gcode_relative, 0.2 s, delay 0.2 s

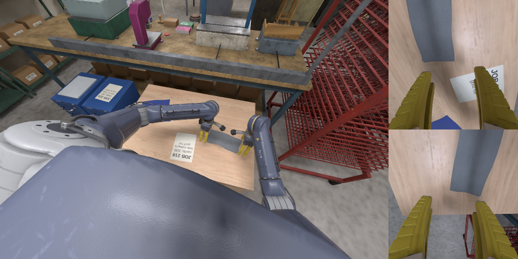R 528 -75 722, 1 0 -100, 99 11 1, 88. L 505 167 721, 0 0 -100, -99 -11 0, 87. Camera 81 32 1470, 47 25 -85, 46 -89 0

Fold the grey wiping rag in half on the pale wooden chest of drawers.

T1 G91 G1 X0.5 Y-0.7 Z0.8 A0.0 B0.0 C0.0 S110.2
T2 G91 G1 X0.2 Y0.8 Z1.1 A0.2 B0.0 C0.0 S110.1
